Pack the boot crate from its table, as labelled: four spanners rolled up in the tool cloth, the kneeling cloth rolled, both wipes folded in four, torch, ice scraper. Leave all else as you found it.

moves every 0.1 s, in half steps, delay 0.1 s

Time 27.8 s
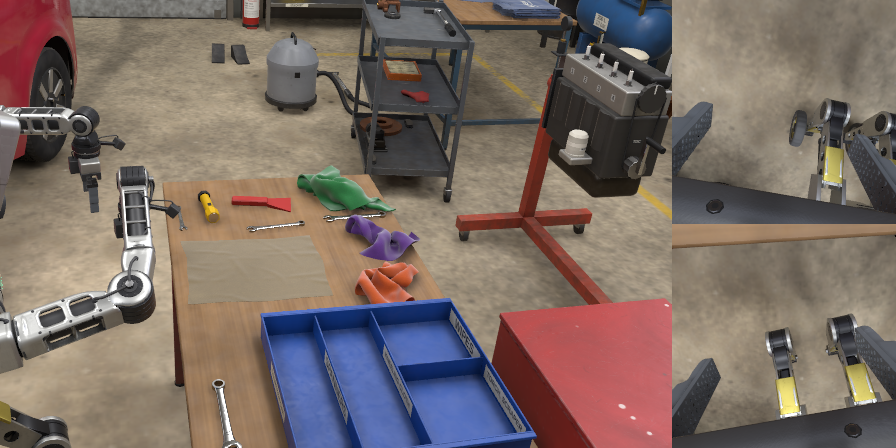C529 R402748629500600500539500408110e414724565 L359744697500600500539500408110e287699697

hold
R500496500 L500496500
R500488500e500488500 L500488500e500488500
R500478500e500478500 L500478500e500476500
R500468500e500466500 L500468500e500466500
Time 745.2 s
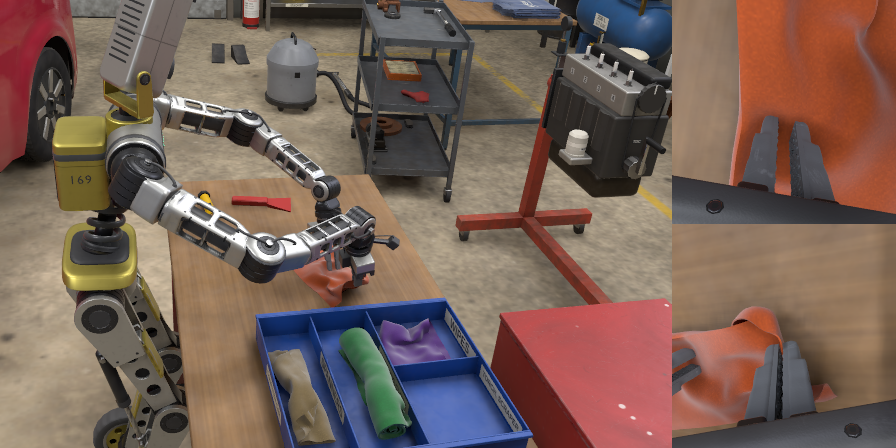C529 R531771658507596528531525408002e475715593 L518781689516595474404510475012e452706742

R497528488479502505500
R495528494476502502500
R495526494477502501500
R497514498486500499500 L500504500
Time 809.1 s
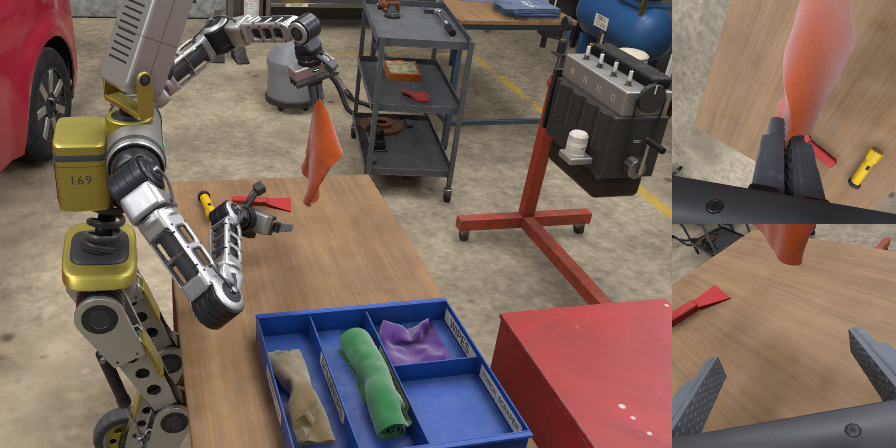C529 R476745686546544577586500448100e455730572 L501682726522597513415525455003e434649760

L501498498482468494500
L501498498482466494500
L501500498486466495500
L502500497491466496500
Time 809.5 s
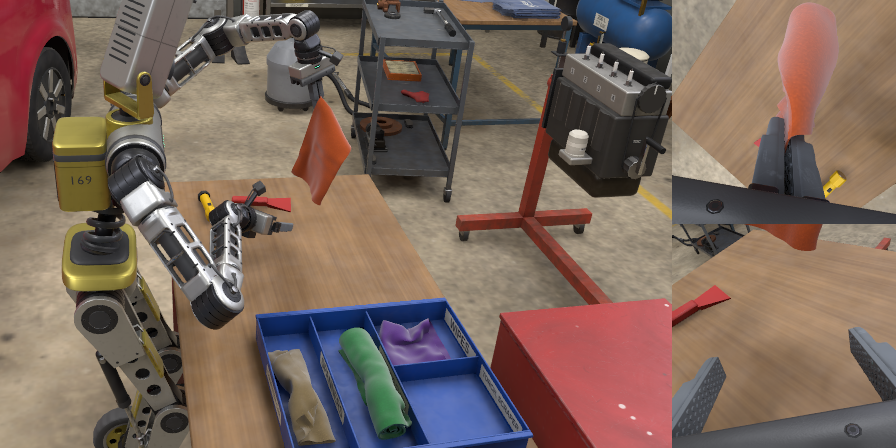C529 R476745686546544577586500449100e455730572 L502682726523597505430521432003e433650763

L501500498494466495500
L501498498495466496500e497492498
L500498500495466496500
L501498498492466497500
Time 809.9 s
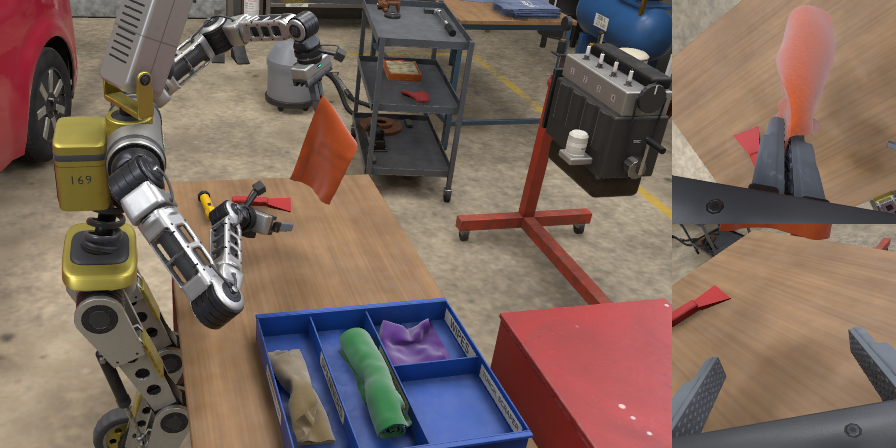C529 R476745686546544577586500448100e455730572 L502682726525597507450519416003e432649763

R500500500 L501500498492466497500
L501500498494464495500
L500500497494464495500e495490496
L500500497494466495500
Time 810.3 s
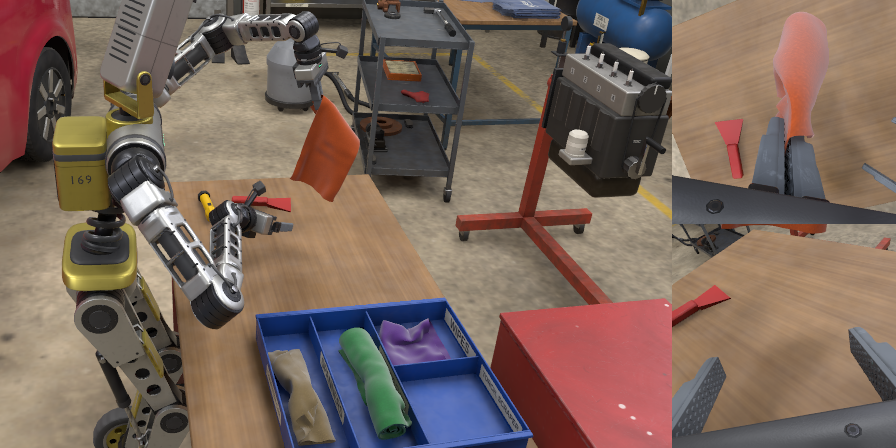C529 R476745686546544577586500448100e455730572 L502682725526596508474515405003e432649762

L501498498492466497500
L500500500492466497500
L500498500494466495500
L500498497494466495500
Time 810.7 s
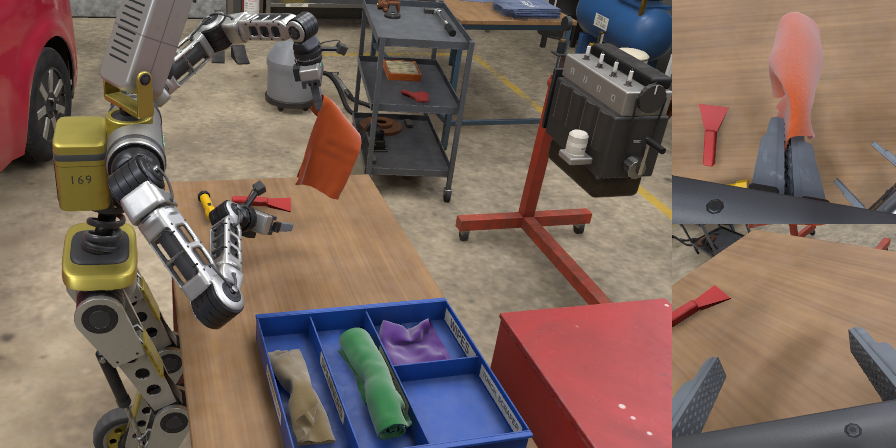C529 R476745686546544577586500448100e455730572 L502682725526596510499510401003e432647761

L500498497492466497500
L501500498492466497500
L501500498494466495500e498490493
L501500498494464495500
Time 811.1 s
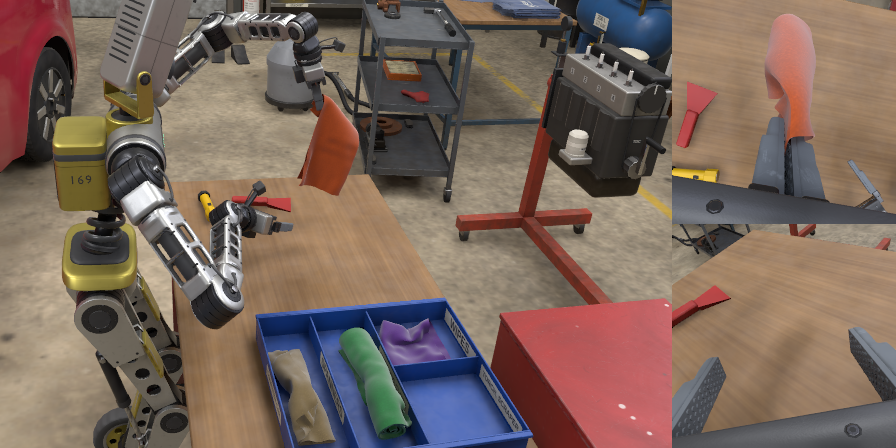C529 R476745686546544577586500448100e455730572 L502682725526596511524505403003e432647761

L500498497494464495500
L500498497492466497500
L500498497492466497500
L501500498492466497500
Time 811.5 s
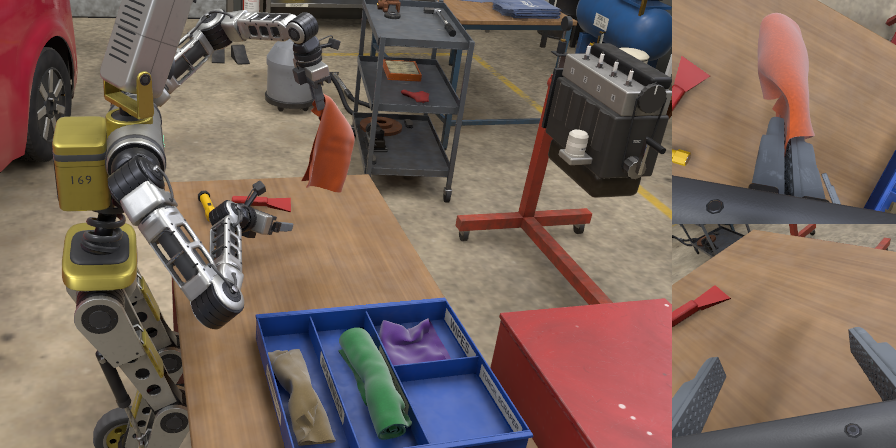C529 R476745686546544577586500448100e455730572 L502681724525596513548499412003e432645759

L501500498494466495500
L500500500495468496500
L500500500497480498500e498492493
hold
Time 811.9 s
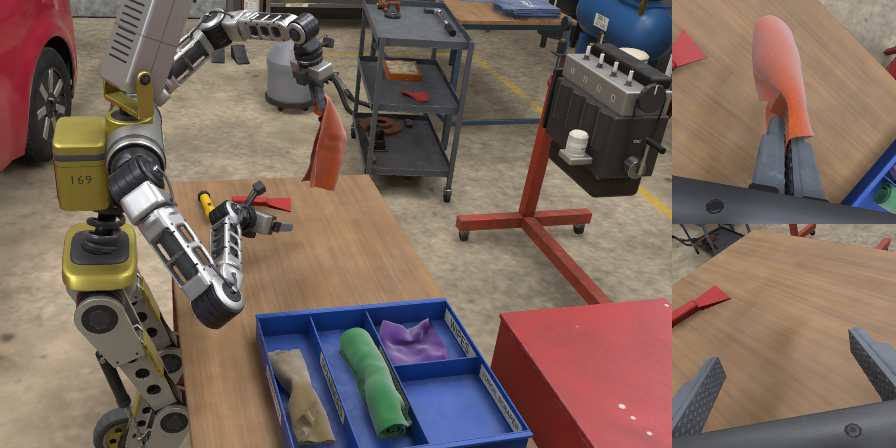C529 R476745686546544577586500448100e455730572 L502681724524596515567494426003e432644758

hold
hold
hold
hold
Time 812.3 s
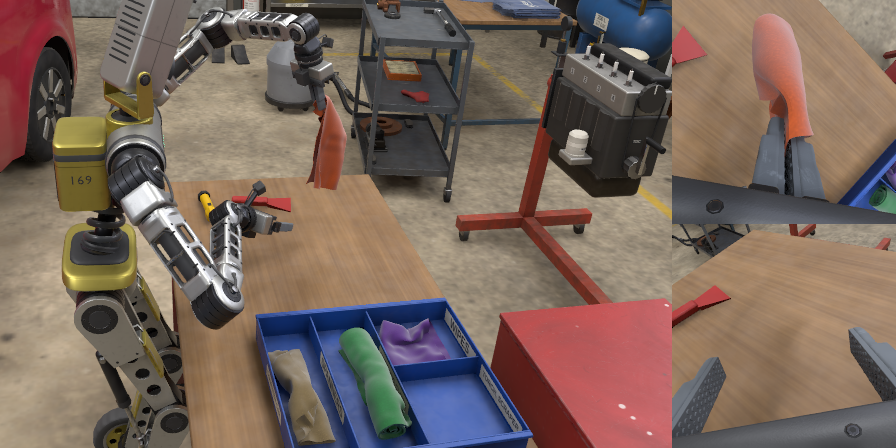C529 R476745686546544577586500448100e455730572 L502681724525596515568494427003e432644758

hold
hold
hold
hold
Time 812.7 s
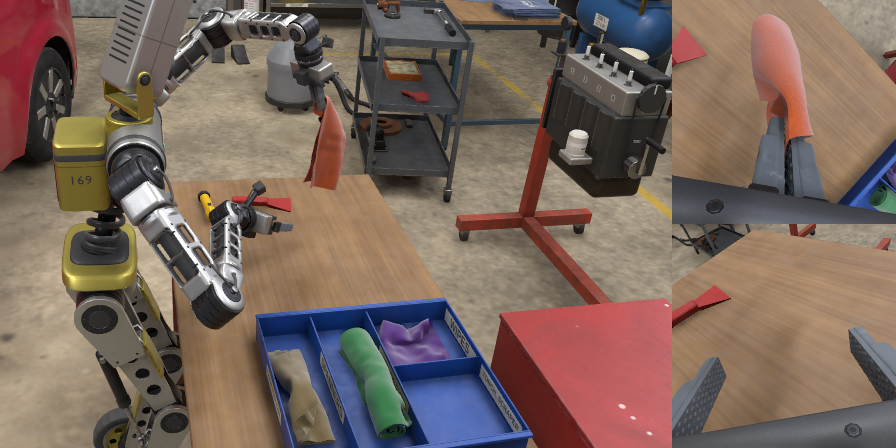C529 R476745686546544577586500448100e455730572 L502681724525596515568494427003e432644758

hold
hold
hold
hold
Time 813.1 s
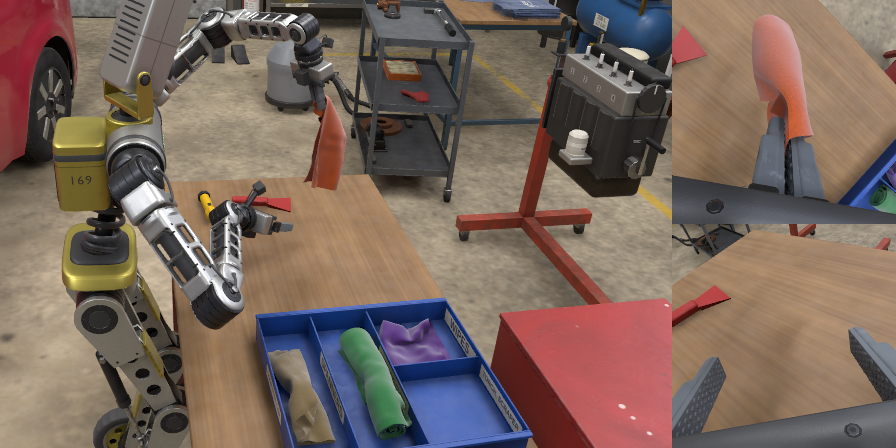C529 R476745686546544577586500448100e455730572 L502681724525596515568494427003e432644758

hold
hold
hold
hold
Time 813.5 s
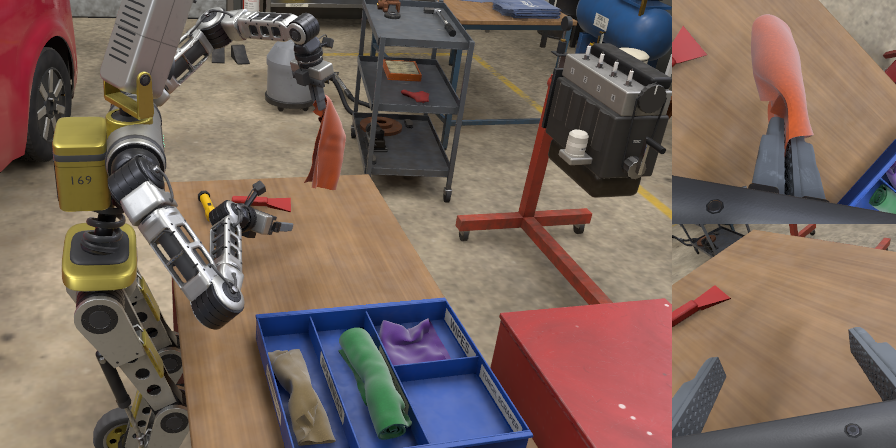C529 R476745686546544577586500448100e455730572 L502681724525596515568494427003e432644758

hold
hold
hold
hold
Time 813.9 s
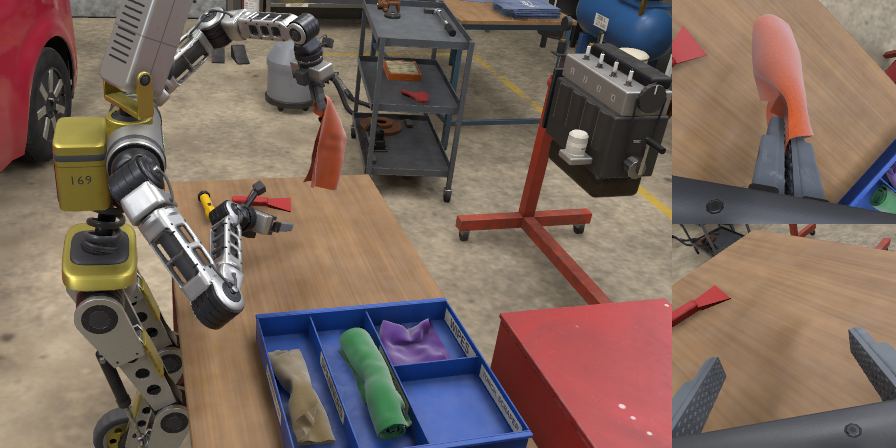C529 R476745686546544577586500448100e455730572 L502681724525596515568494427003e432644758

hold
hold
hold
hold
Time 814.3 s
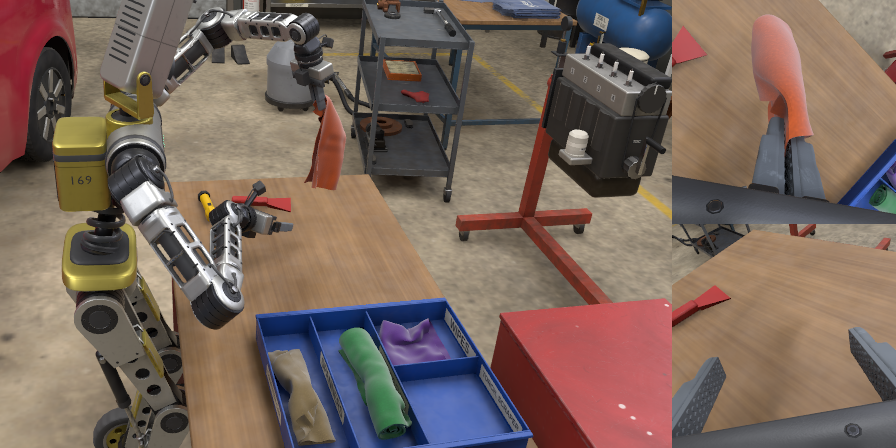C529 R476745686546544577586500448100e455730572 L502681724525596515568494427003e432644758

hold
hold
hold
hold
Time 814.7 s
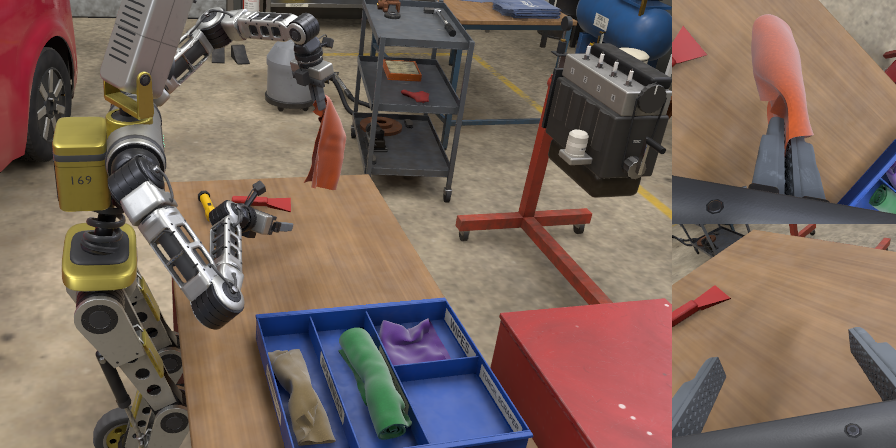C529 R476745686546544577586500448100e455730572 L502681724525596515568494427003e432644758

hold
hold
R512484511501502498494
R523468522504506498489
R527460527504508498500 L500500500
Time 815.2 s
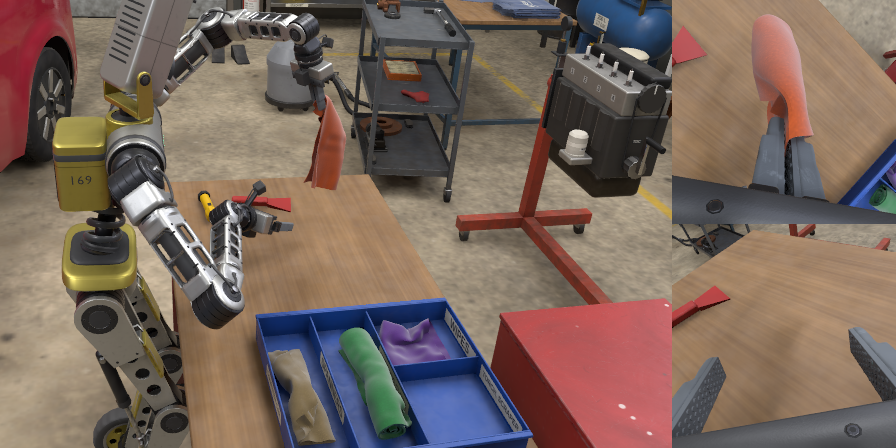C529 R477744687547543577585500448096e456730573 L502681724525596515568494427003e432644758

R525462526504508498494
R525460526505508496500
R525462526504508495495
R527460527504508495500e525492541
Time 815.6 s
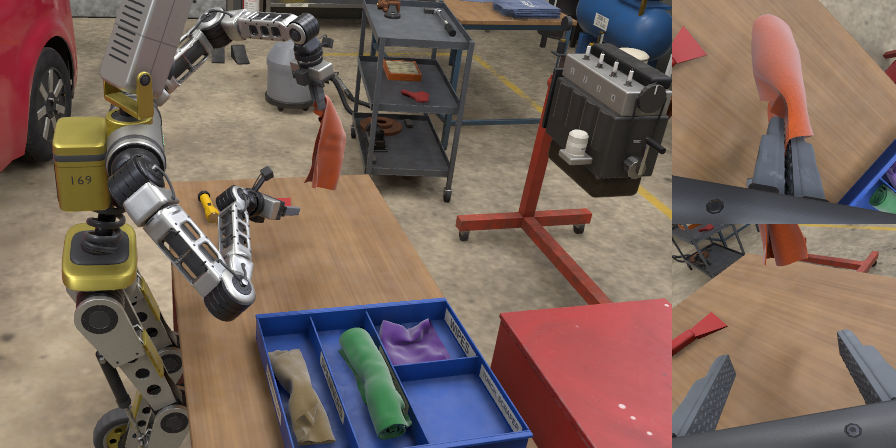C529 R483735692552540575582500443083e460731581 L502681724525596515568494427003e432644758

R525460526504508498495
R527464527504508498500
R529472529504508498500
R530488534502506497500
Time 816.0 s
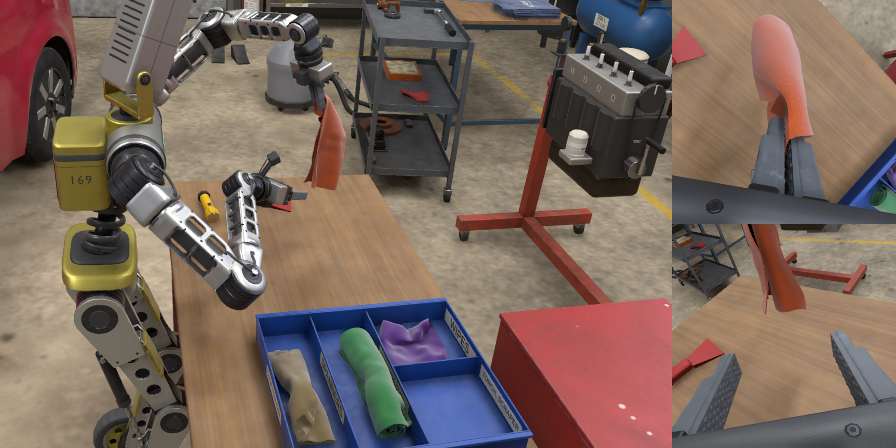C529 R489727698557537573579500438073e465730590 L502681724525596515568494427003e432643758

R532502538501504498500
R533510539
R533510536501502498497
R533510536501504498500
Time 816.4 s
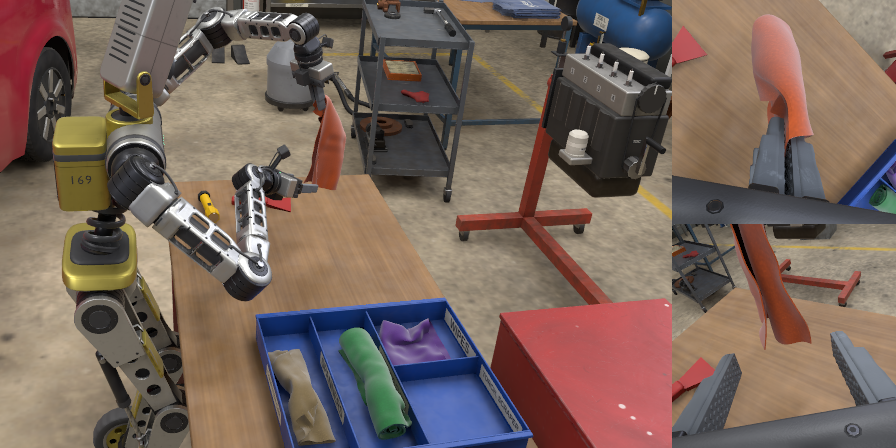C529 R496726706560536572577500436073e468730598 L502681724525596515568494427003e432643758

R530510534
R519506521
hold
R500500500
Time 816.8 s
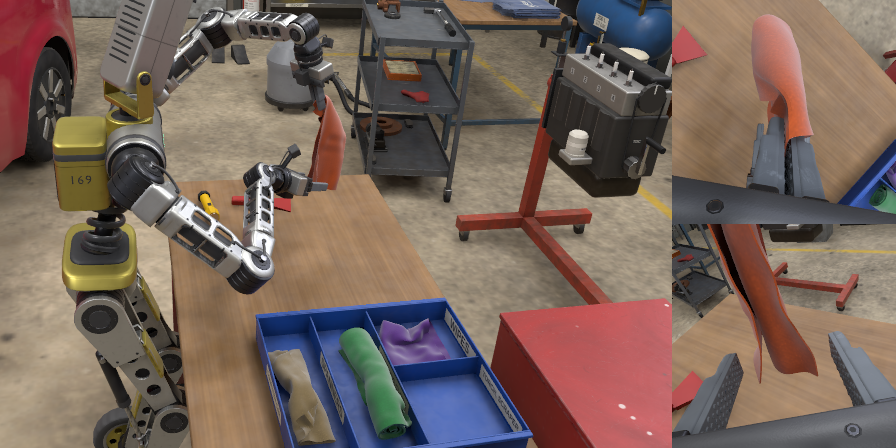C529 R502728712561535571576500435070e468730604 L502681724525596515568494427003e432643758

hold
R500500500501500498491
R500500500501496498500
R502498501500490500482e509484484
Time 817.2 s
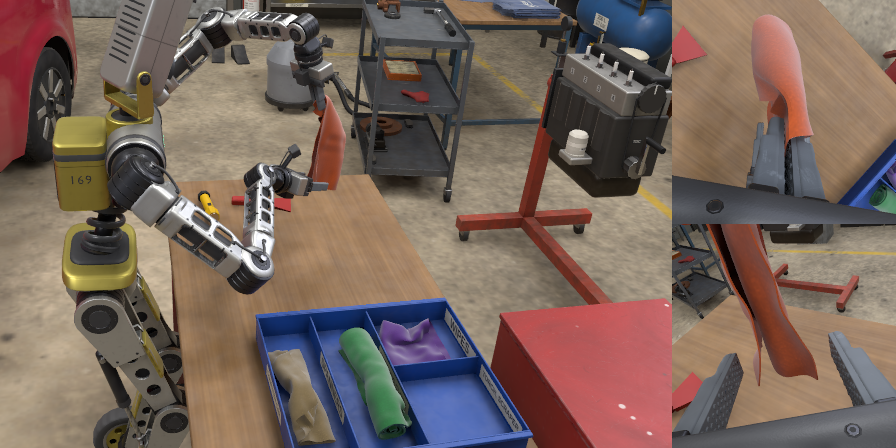C529 R502728712561534571576500435061e468730604 L502681724525596515568494427003e432643758

R503498502502484501500e513478479
R504498501502484501489
R503498500500488500500
R500498500500494500490
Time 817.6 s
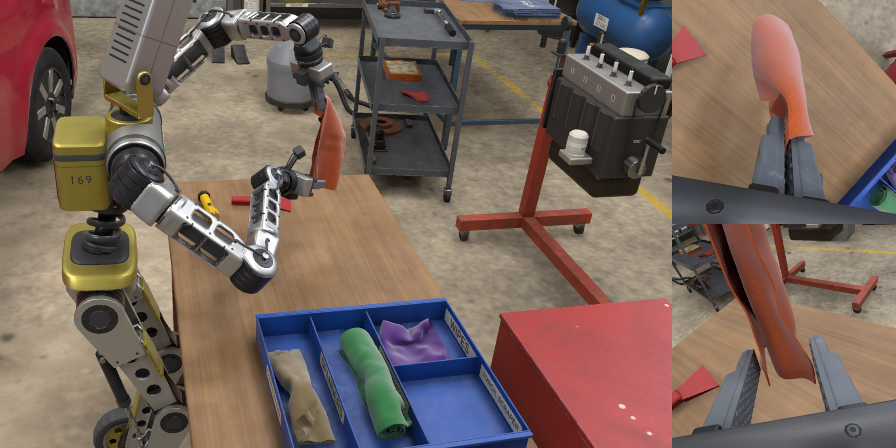C529 R502728713554534577582500443041e470727601 L502681724525596515568494427003e432643758

R499500502500496500500
R499502502500498500490
R502500501500498500500
R502500501500496500490
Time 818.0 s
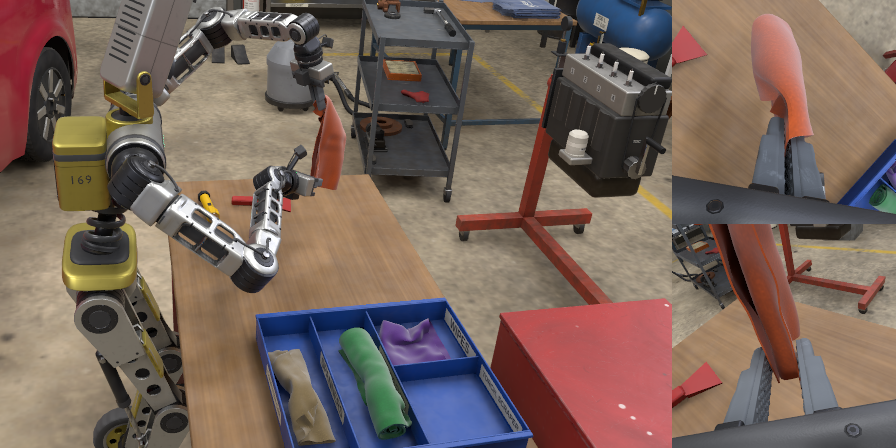C529 R502728713552534579584500445021e471726600 L502681724525596515568494427003e432643758

hold
R500500500500498500493
R499498502500498500493
R499498502500496500500
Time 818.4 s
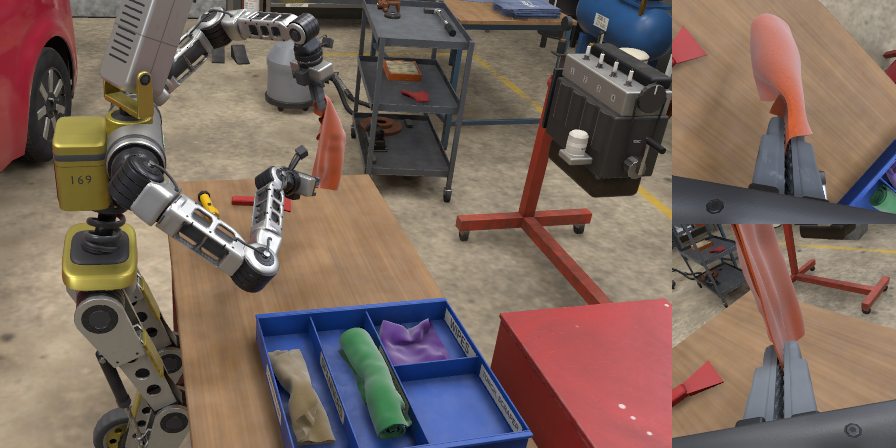C529 R502728713550534580585500447003e471725599 L502681724525596515568494427003e432643758

hold
hold
R500500500
hold
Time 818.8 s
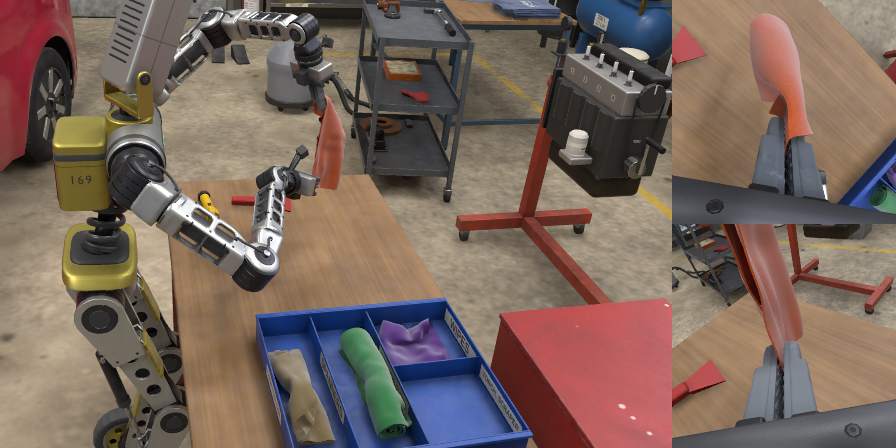C529 R502728713549534581585500448003e471725599 L502681724525596515568494427003e432643758

hold
hold
R502504491496496502500 L501506498502512501500
R503506482493492502500 L504512498503524502500
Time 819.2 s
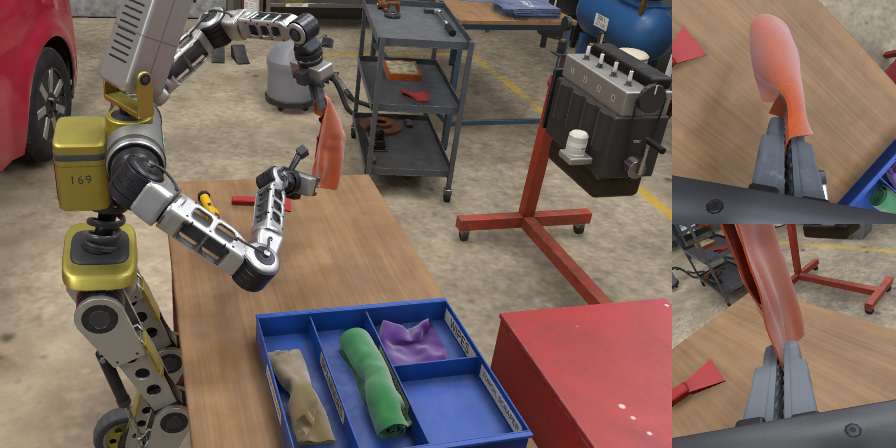C529 R502728713548534581586500448003e471725599 L502681724525596514567494426003e432643758

R505504479490492503500 L504516498505528504500
R504504481489492505500 L504514498504530505500
R505506479489490505500 L502514497502530504500
R507506480490490503500 L502514497503530502500
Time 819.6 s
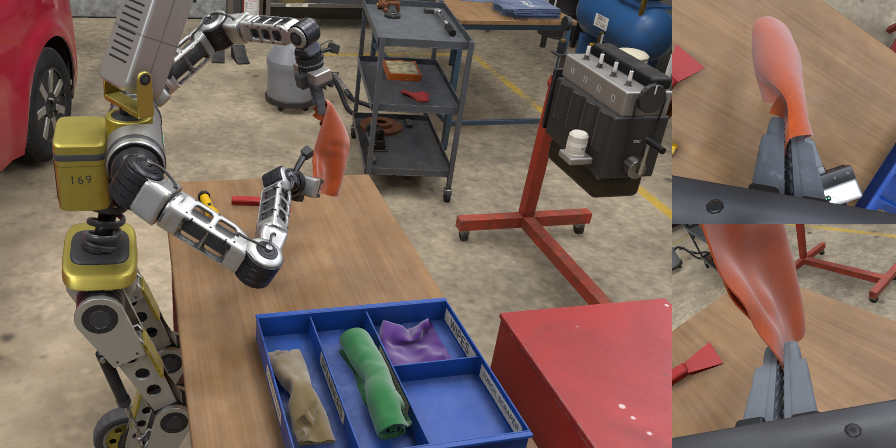C529 R503729709542541581589499454003e473719594 L503684723525596512550498413003e433646759

R507506480490490503500 L504516498505530504500
R505504479491490506500 L504514498505530504500
R505506479491490506500 L505514496505530504500
R507506480490492503500 L505514496503530502500
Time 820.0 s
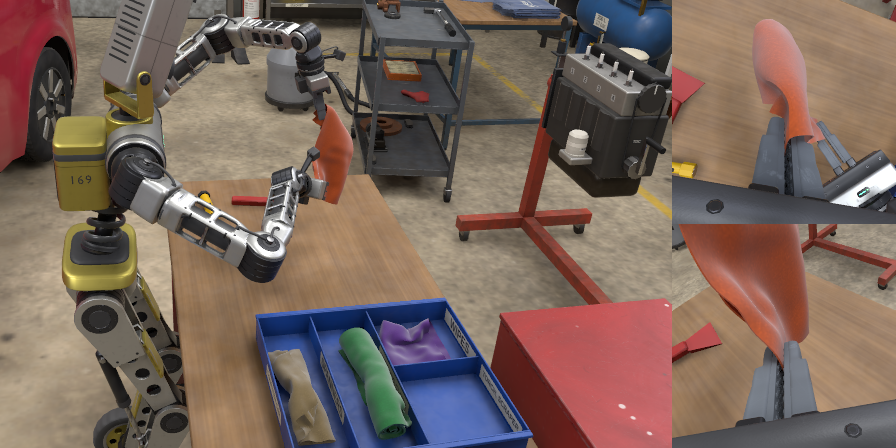C529 R504730704535548581592499461003e475712590 L504688723525596509530502405003e434648760

R507506480490492503500 L504514498503530502500e503506502
R505504479489490505500e506464485 L504516498504530505500e502504501
R505504479491490506500e506462485 L504514498505530504500
R507504478491490506500e504470488 L505516496505530504500
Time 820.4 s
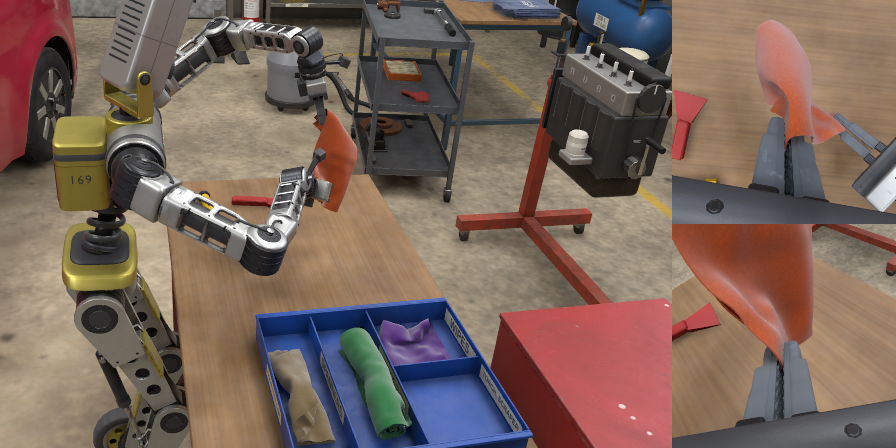C529 R506731700528554579594499467003e476706586 L505691722524597507508505400003e434650761

R509506474488490503500 L505518496503530502500
R512502474486490502500 L507522498504530501500
R516504472486490502500 L507524498506530499500
R516502472486490502500 L506524495504530498500
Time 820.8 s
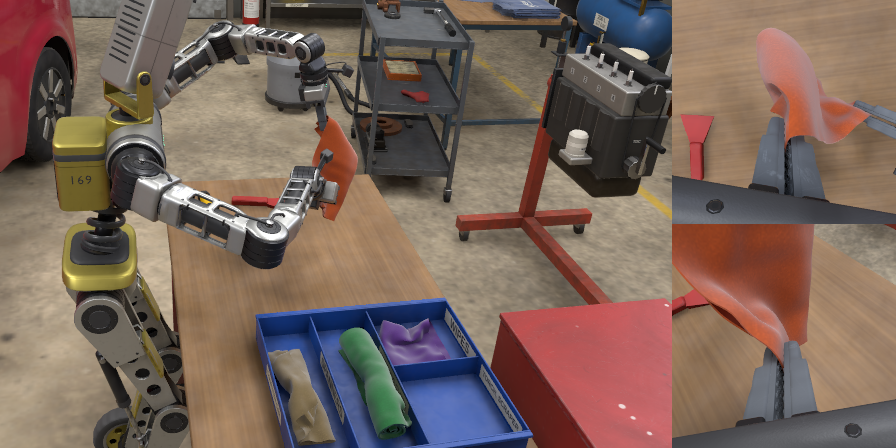C529 R508732695521562576596499474003e477700584 L506695722524597505486508401003e436653761

R516502472486488502500 L506526495503530500500
R514500471486488502500 L507526498504530501500
R514502471486490502500 L507524498504530501500
R514504471486490502500 L507522498504530498500
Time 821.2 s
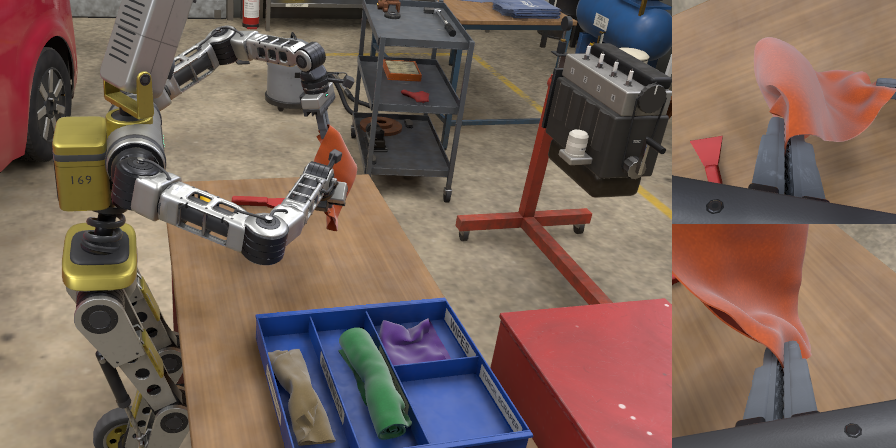C529 R511732688514569571598499482003e477697582 L508701721525597502464511407003e437656763

R514502471486490502500 L507524498504530498500
R516502472486490502500 L508526496504530501500e504510501
R517502470486490502500 L508526496504530501500e506508499
R516502472486490502500 L508526496504530501500
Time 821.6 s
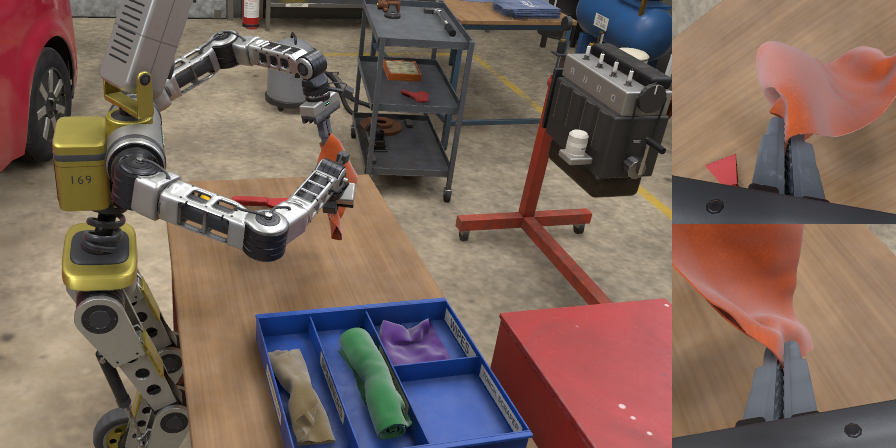C529 R514733682508576564599499489003e477695582 L509706720525597499445514418003e438659764

R516500472486488502500 L507526498504530498500
R516502475484488501500 L507524498504530498500
R518504476484492495500 L508528496506526499500
R517506477484494491500 L509530494506522499500
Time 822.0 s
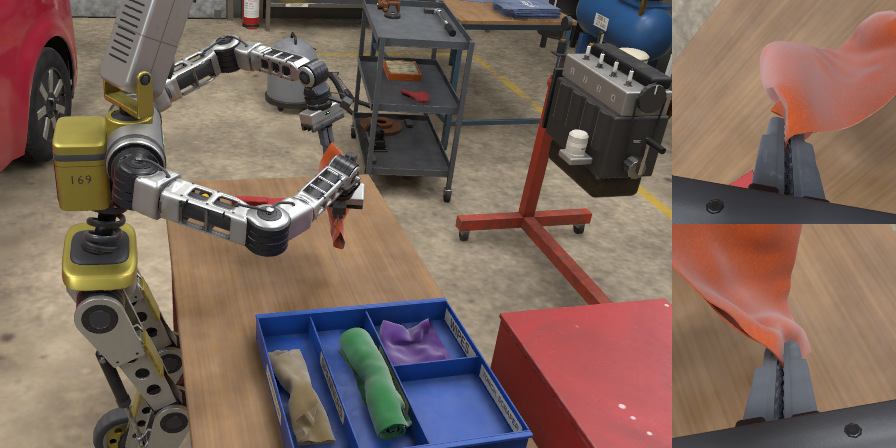C529 R517733676502583556600499498003e478693584 L511711719526597497428517432003e439662764

R517506477483494490500 L509534494504520501500
R518506479483492490500 L510534497503520500500
R519504481484492488500 L511534498504520498500
R519506481484494488500 L512534497504518498500
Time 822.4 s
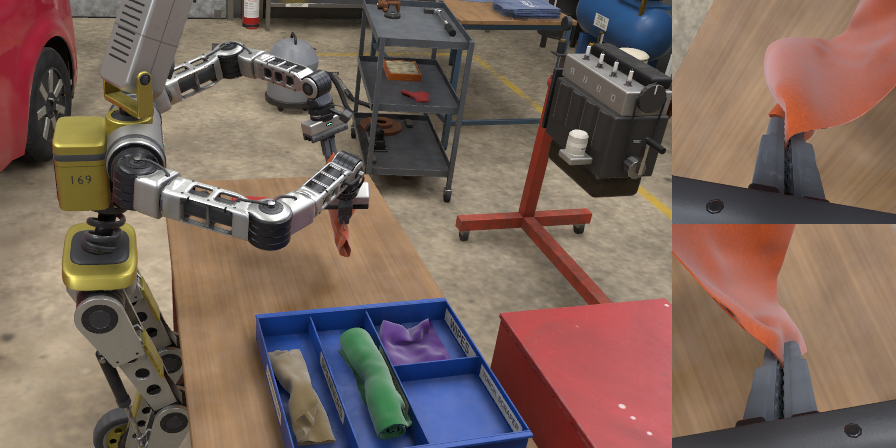C529 R521734671506589545600492503003e479691586 L513719718525597496419519445003e441666763

R517504480484494488500 L511534495506518499500
R518504479484494488500e504482508 L510532497506520499500
R517504480483492490500e502482507 L510532497504520498500e505510496
R517504480483492490500 L510534497504520498500
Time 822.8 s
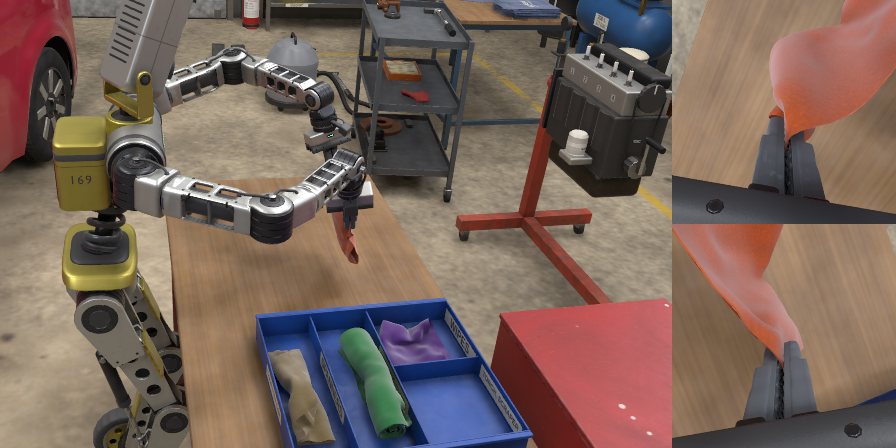C529 R525735667511593535598484510003e479688587 L515726717526597496412522457003e443670763

R517504480484494488500 L510532497506520499500
R517504480484494488500 L511532495506520499500
R517502480484492488500 L511532495504520498500
R516502482485494489500 L510532497503518500500
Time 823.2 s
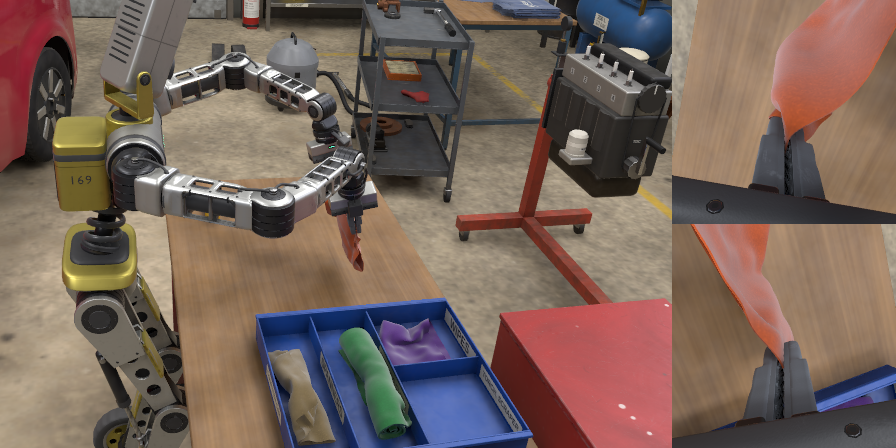C529 R528736663517596524596478517003e480686589 L517733716526596496407524471003e444673761

R511502488490496493500 L507520498503512500500
hold
R501500498 L500500500
hold
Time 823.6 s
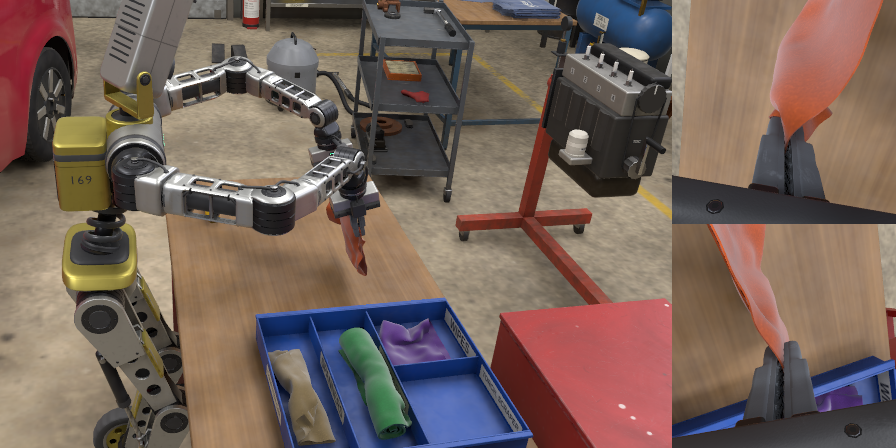C529 R530736661521596519595475521003e480685589 L518736716526596495405524478003e445676760

hold
hold
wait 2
R501518498498502499500 L499516502503500500500
R502534497495502496500 L498534503504500498500
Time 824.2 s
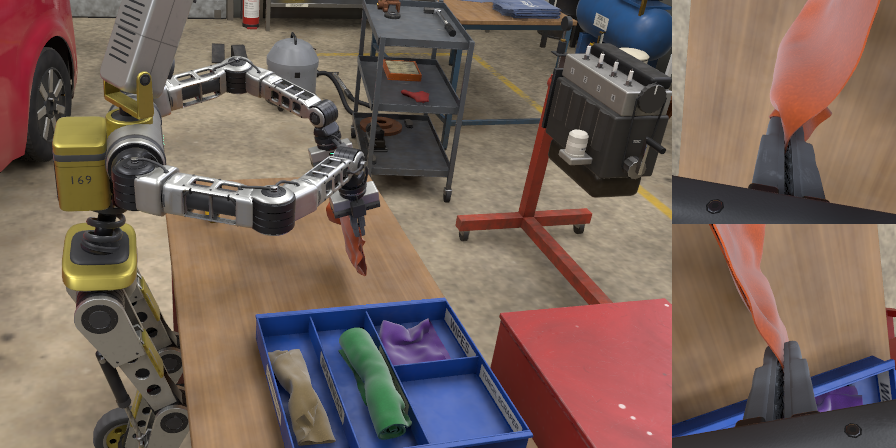C529 R530736661521596519595475521003e480685589 L518736716526596495405524478003e445676760

R501544496494502495500 L496544505505498496500
R501542496495502494500 L498540506505498496500
R498538496499500492500 L493536502505500494500e496504505
R494536498502500491500 L488534499503500492500
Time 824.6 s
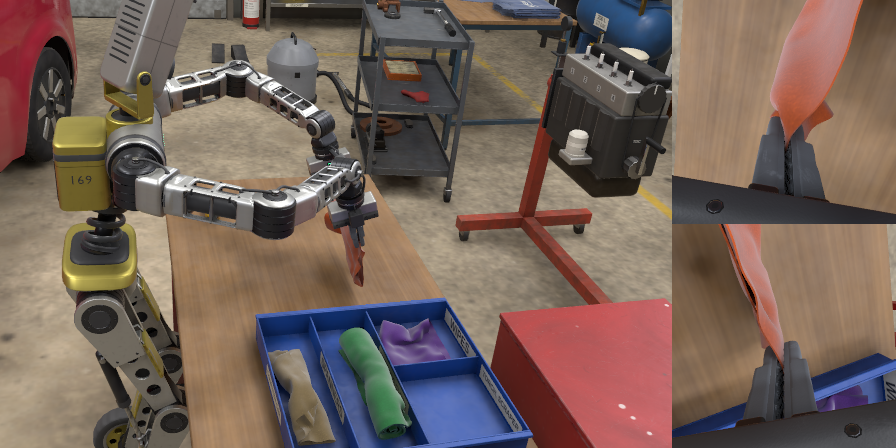C529 R531744660524596515594473521003e480688590 L518744717528596499406527478003e446679761

R490536497502500491500e495512486 L487532498502500491500
R488534496502500491500e495508486 L487536498502500491500
R482530494503500490500 L482534497503500490500
R478526493503500490500 L478530493503500490500
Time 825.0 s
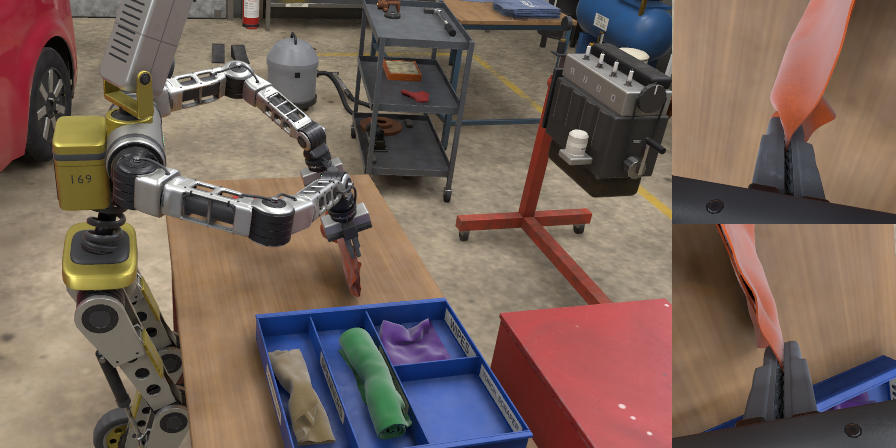C529 R529752659530594516592467520003e479691587 L515751717534594500408533479003e445680762

R473526493503500490500 L473526493503502490500
R472528494503500490500 L472526494503500490500
R472526494503500490500 L472528494503500490500
R473526493503500490500 L473526493503500490500
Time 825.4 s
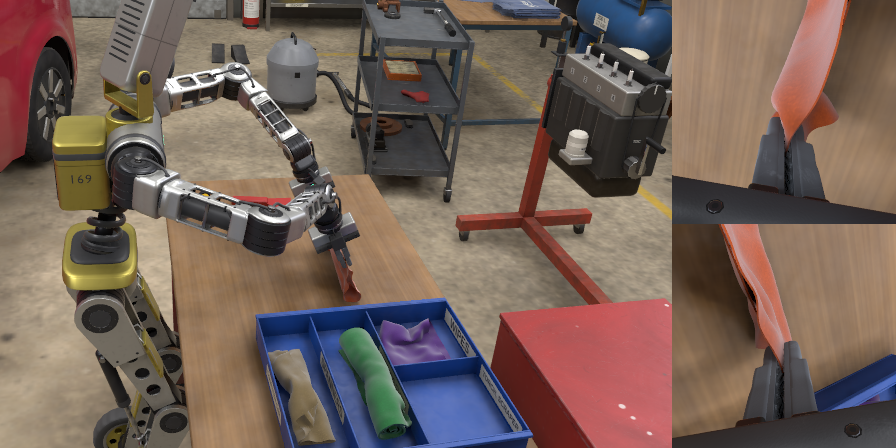C529 R523758658538591517589459520003e477693582 L510758716541591502411541480003e443682765

R473526493503500490500 L472526494503500490500
R473526493503500490500 L471524496503500490500
R473528493503500490500 L470526493503500490500
R472528491503500490500 L472526491503500490500
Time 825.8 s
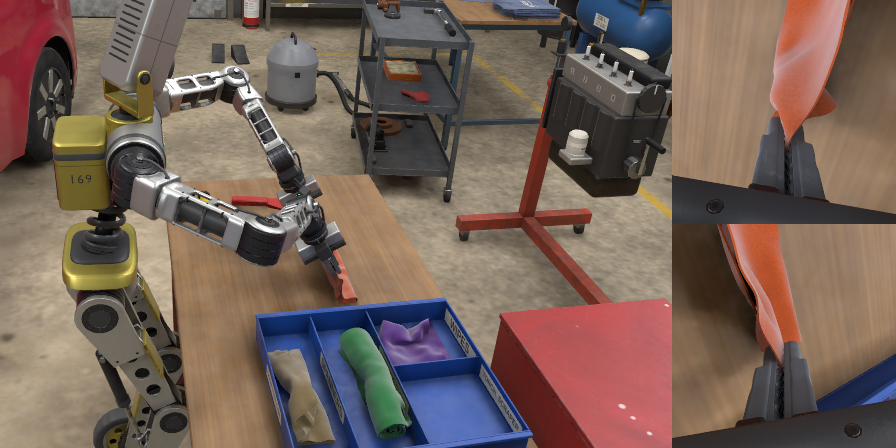C529 R518763657545587519586452519003e475697579 L504763714548588504414548480003e441685767

R472526491503500490500 L472526491504500488500
R470524493503500490500 L470526493504500488500
R469524495502500491500 L470526493503500490500
R472522494502500491500 L472524494502500491500
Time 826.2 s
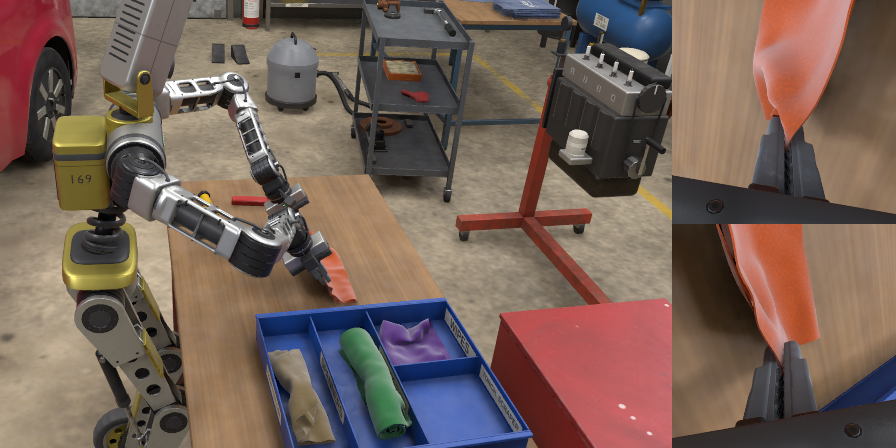C529 R511769655552583521582445518003e472702576 L498769713555583506419555481003e440691768

R473522493502500491500e493514492 L473522493500500493500
R474522491502500494500 L472520491502500494500
R473520493502500494500 L472520491503500492500e500520497
R472520491502500494500 L472520494503500492500e500518497
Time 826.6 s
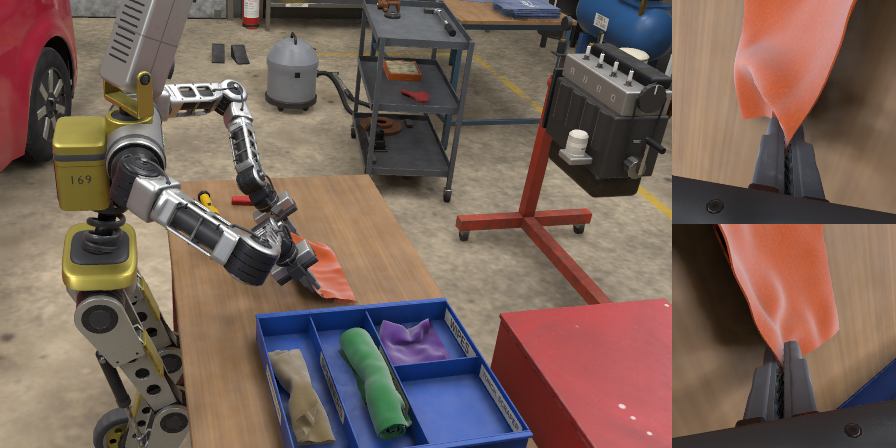C529 R505774654556580522578440517003e471705574 L492773711560580506422560482003e439696769

R472518494502500494500 L472518494502500494500
R472516494501500496500 L473516493
R472514494 L473514493500500497500
R475512494500500497500 L475512494
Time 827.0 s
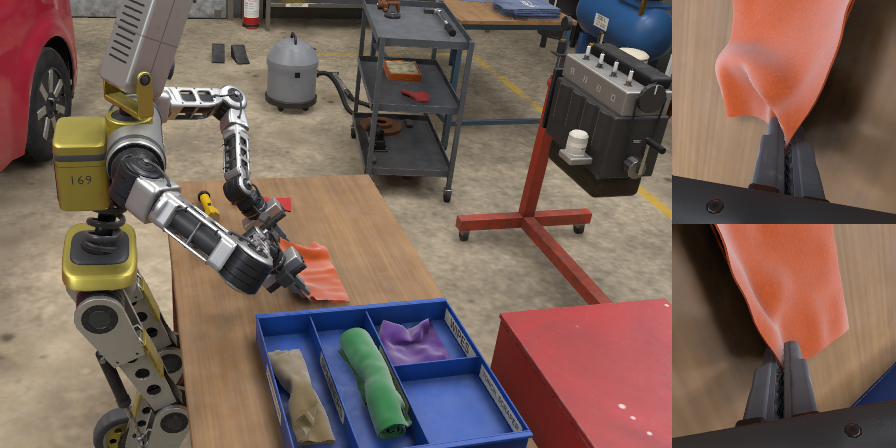C529 R499777653560577523576437517003e468709573 L486777710563577507425563483003e438700768

R484508498 L482508497501500498500
hold
R500500500
hold
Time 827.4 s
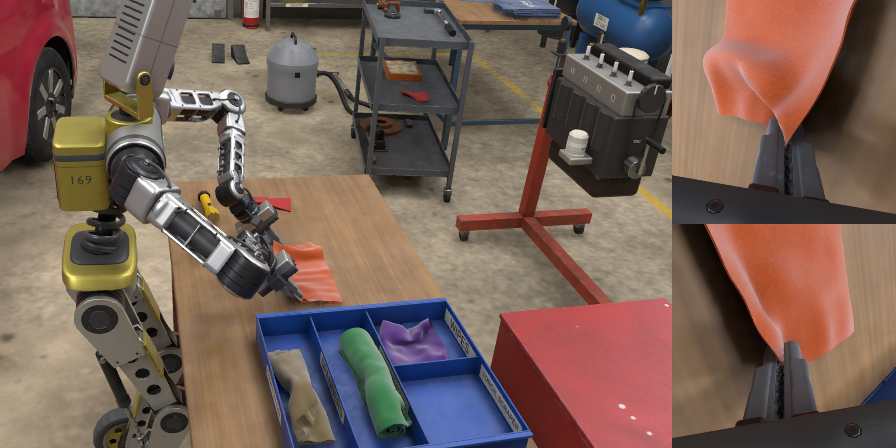C529 R496779652561576523575436517003e467712572 L482779709564577508425564483003e438703768

hold
hold
hold
L502500501
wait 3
R503498500500500500504 L503500500500500500514
R504496501500500500507 L506498502500500500508
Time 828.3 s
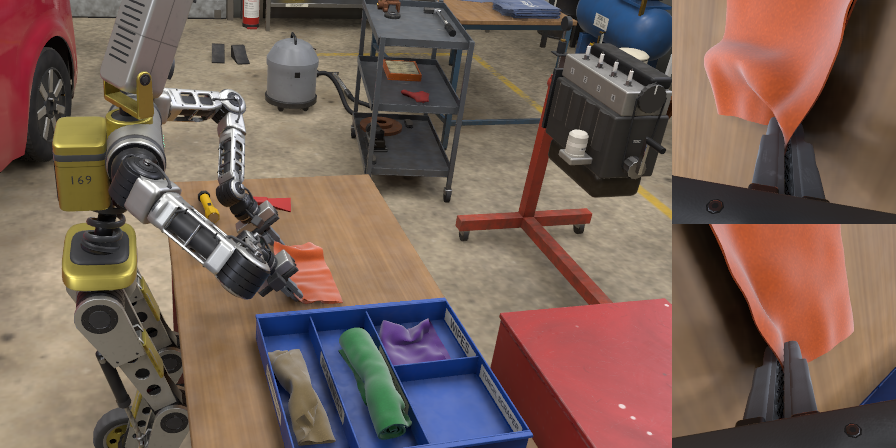C529 R496779652560576523575436517003e467711572 L482779709564577508425564483003e438703768

R506496499 L508498503
R506496499500500500506 L508498503500500500505
R506496499 L506498502
R503496500 L503498502498500499500
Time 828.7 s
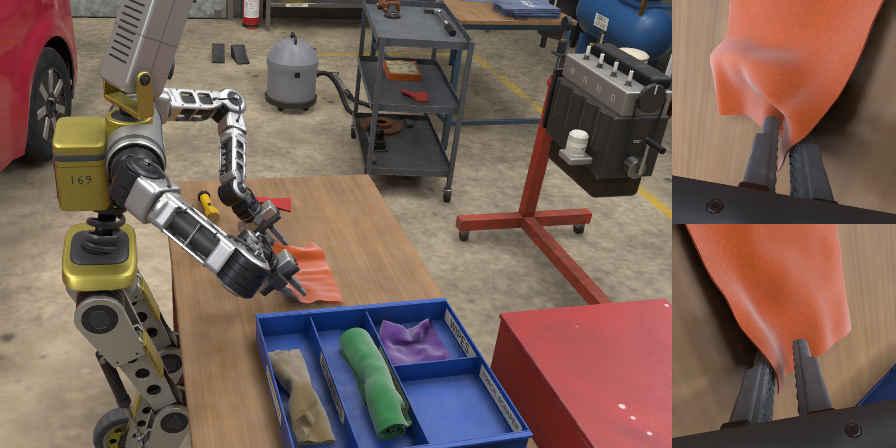C529 R497778652560576523575436517016e468711572 L484779710564577508425564483015e438702768

R492498494 L492498501
R480498490 L480498500
R474498488 L474498501
R477496488500500500503 L473496503500500500503
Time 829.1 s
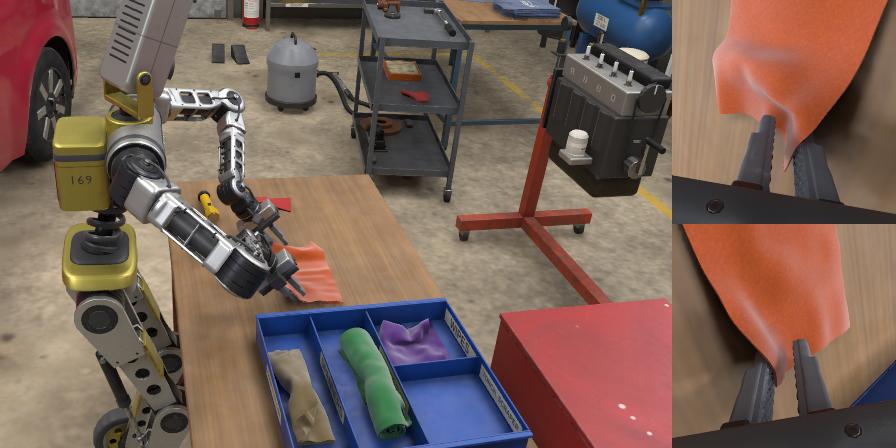C529 R495778651560576523575436517016e467711571 L482778710564576507425564483016e437702769

R475494487500500503500 L469494505e495492506
R471490486499500504500 L464490506500500503500e493490510
R469488485499500504500 L462488507499500504500
R472488487496498505507 L463488510498500506506
